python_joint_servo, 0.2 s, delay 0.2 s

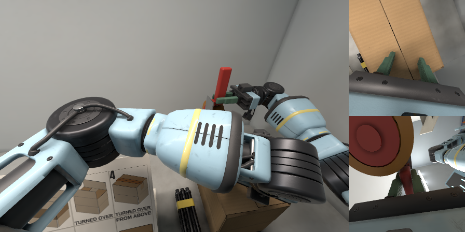R joints 95 27 -44 48 142 -91 103, 620 -155 1140, -17 99 0, -98 -17 -2, 22. L joints 121 -14 -91 94 70 -83 83, 387 -201 1004, 40 -20 -89, -45 -89 0, 56. Torso joints 431. Base. Head 0 34. Camera 189 0 1359, 83 0 -56, 0 -100 0
right.servo_j([1.659, 0.472, -0.768, 0.834, 2.479, -1.585, 1.792])
right.gripper.move(0.022)
left.servo_j([2.111, -0.243, -1.588, 1.644, 1.222, -1.450, 1.455])
left.gripper.move(0.056)
torso.move(0.431)
base.move(0.000, 0.000, 0.000)
head.move(-0.001, 0.599)

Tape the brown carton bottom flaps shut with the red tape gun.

right.servo_j([1.635, 0.471, -0.765, 0.819, 2.473, -1.590, 1.774])
right.gripper.move(0.000)
left.servo_j([2.103, -0.244, -1.597, 1.640, 1.220, -1.445, 1.455])
head.move(-0.002, 0.600)
